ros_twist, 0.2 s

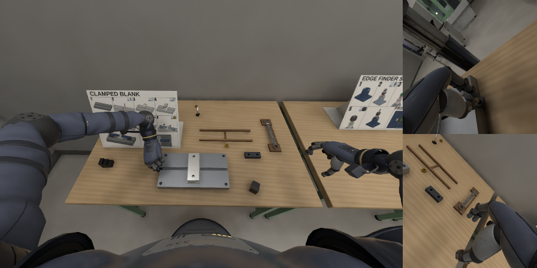R 350 -430 191, 0 0 -100, 98 17 0, 69, tips 15 4 125, 24 89 126, 7 89 125, -10 41 66, -22 39 60. L 406 202 57, -12 -14 -98, 98 11 -14, 0, tips 14 -38 124, 25 -52 126, 6 -51 125, -10 -42 58, -22 -41 52. Base. Camera 124 -1 683, 59 -1 -80, -1 -100 0

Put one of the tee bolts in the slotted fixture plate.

right_twist: {linear: {x: 0.000, y: 0.000, z: 0.000}, angular: {x: 0.00, y: 0.00, z: 0.00}}
right_gripper: {position: 0.069}
right_thumb: {thumb_x: 0.000, thumb_y: 0.000, thumb_z: 0.000}
right_index: {index_x: 0.000, index_y: 0.000, index_z: 0.000}
right_middle: {middle_x: 0.000, middle_y: 0.000, middle_z: 0.000}
right_ring: {ring_x: 0.000, ring_y: 0.000, ring_z: 0.000}
right_little: {little_x: 0.000, little_y: 0.000, little_z: 0.000}
left_twist: {linear: {x: -0.001, y: -0.021, z: 0.003}, angular: {x: 0.00, y: 0.00, z: 0.00}}
left_gripper: {position: 0.000}
left_thumb: {thumb_x: 0.000, thumb_y: 0.000, thumb_z: 0.000}
left_index: {index_x: 0.000, index_y: 0.000, index_z: 0.000}
left_middle: {middle_x: 0.000, middle_y: 0.000, middle_z: 0.000}
left_ring: {ring_x: 0.000, ring_y: 0.000, ring_z: 0.000}
left_little: {little_x: 0.000, little_y: 0.000, little_z: 0.000}
cmd_vel: {linear: {x: 0.000, y: 0.000}, angular: {z: 0.00}}
